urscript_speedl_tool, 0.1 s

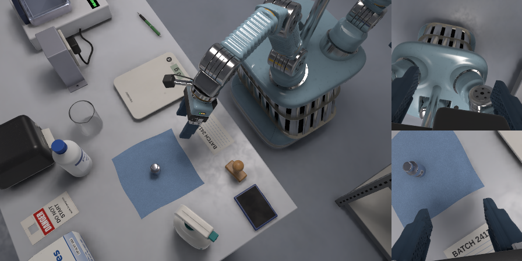R -30 794 360, -38 90 -23, -14 19 97, 65. L 611 741 606, 0 100 0, -85 0 -53, 94. Camera 895, 0 92 39, 100 0 0

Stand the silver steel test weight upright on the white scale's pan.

speedl(in_tool([0.104, -0.131, 0.143, 0.15, 0.37, -0.90]), a=5) # right
rq_move(88) # right
speedl(in_tool([0.000, 0.000, 0.000, 0.00, 0.00, 0.00]), a=5) # left
rq_move(0) # left
